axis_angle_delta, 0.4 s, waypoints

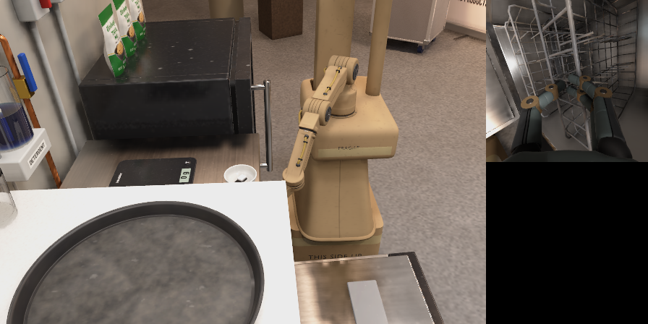R 472 -341 499, 29 -69 -66, -14 -72 68, 2, tips 0 -10 122, 10 8 123, -10 5 122. Camera 1398 -268 1413, -82 -5 -57, -2 100 -6

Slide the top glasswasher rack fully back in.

position: -0.1 5.5 0.6; rotation: 0.80 -0.09 0.59 0.5; gripper: 5.2; thumb: 0.0 -2.5 0.0; index: 0.0 2.6 0.1; middle: 0.0 3.0 0.1
